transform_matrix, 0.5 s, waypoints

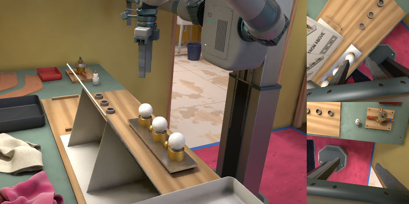R 335 -458 302, 0 0 -100, 0 -100 0, 128. L 482 86 224, 0 0 -100, -62 -79 0, 61. Base. Camera 894 1105 567, -37 -84 -39, -92 39 4
right matrix: 1.000 0.000 -0.001 0.335 0.000 -1.000 0.001 -0.458 -0.001 -0.001 -1.000 0.302; gripper: 0.128
left matrix: 0.786 -0.618 0.001 0.482 -0.618 -0.786 -0.001 0.086 0.002 0.001 -1.000 0.224; gripper: 0.061
base: 0.000 0.000 0.000

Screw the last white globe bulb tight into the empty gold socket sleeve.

right matrix: 1.000 0.001 0.000 0.335 0.001 -1.000 0.001 -0.457 0.000 -0.001 -1.000 0.302
left matrix: 0.791 -0.612 -0.005 0.470 -0.612 -0.791 0.000 0.048 -0.004 0.003 -1.000 0.234
